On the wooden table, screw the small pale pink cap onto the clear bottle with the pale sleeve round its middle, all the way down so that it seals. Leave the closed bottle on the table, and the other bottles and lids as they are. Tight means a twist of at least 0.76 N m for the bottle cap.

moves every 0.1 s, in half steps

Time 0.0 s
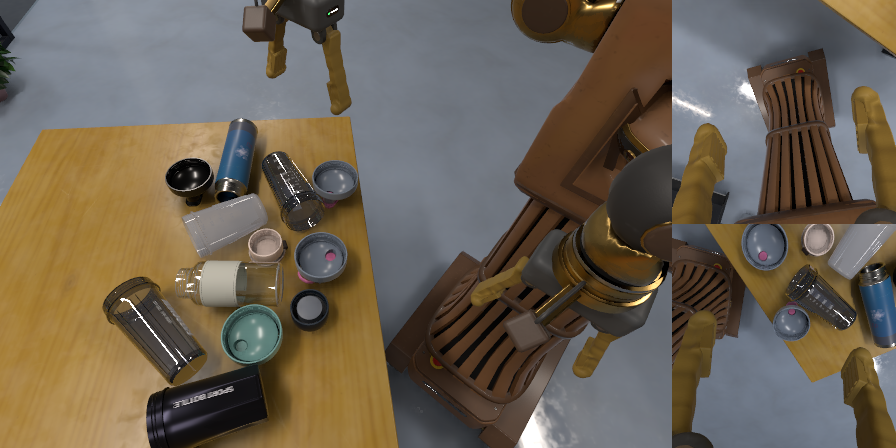C555 R490576357500600500424501564100e549485399 L552599286500600500424500564100e623530262

R503500503500500500496 L503500503
R495514503500494500500
R484540501500488500492
R470568498500476500500
R462586496500466500496 L502498502
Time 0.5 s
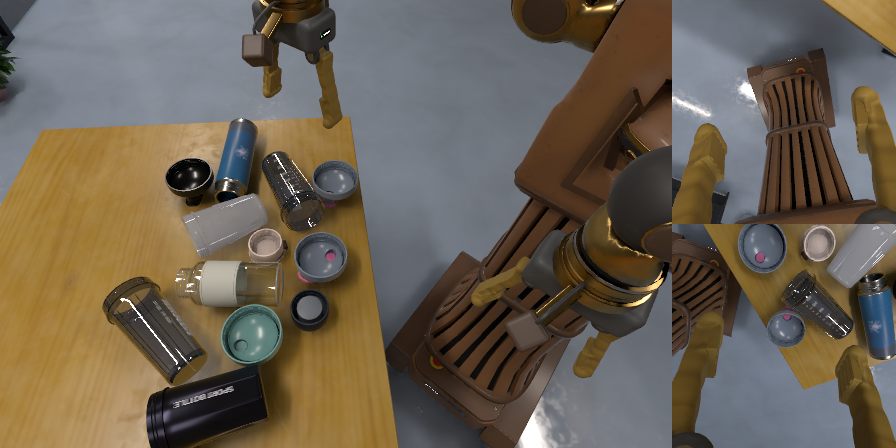C555 R487584357501600500418501557088e544487398 L552599286500600500423500564100e624530261

R460592498500456502500
R462592498500454502495
R462588498500452502500
R464584496500452502496
R464580498498452502500
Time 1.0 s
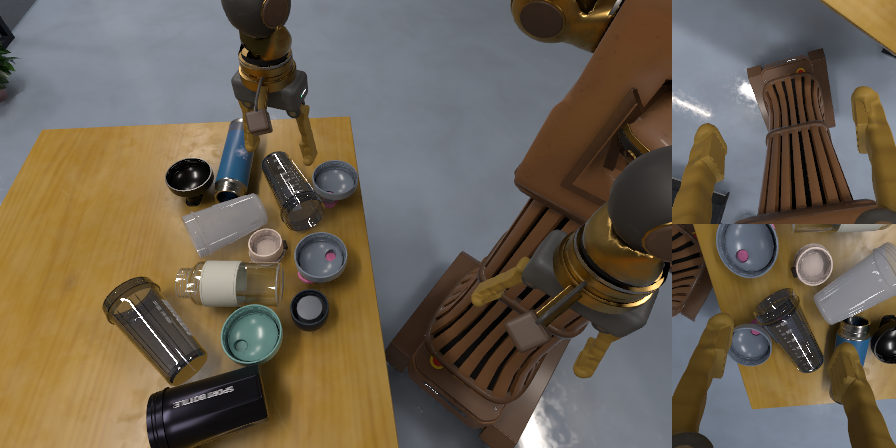C555 R478604355501600500403501526078e528498396 L552599286500600500424500564100e624530261

R465578499498452502500
R465580499500452502500
R465584499500452502500
R462588496500452502500
R460592498500454502500
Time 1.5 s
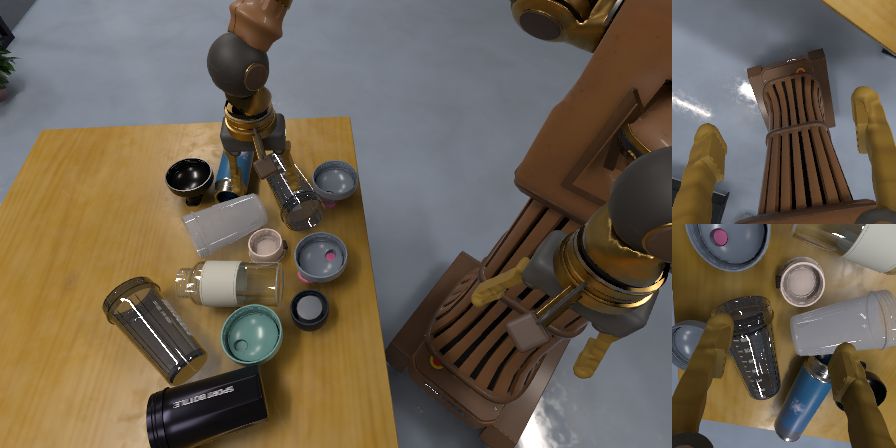C555 R470622354501600500401501490078e515512394 L552599286500600500423500564100e624530261

R460590498500458502500
R465582499500468502500
R475558501498478502500
R489530502
hold
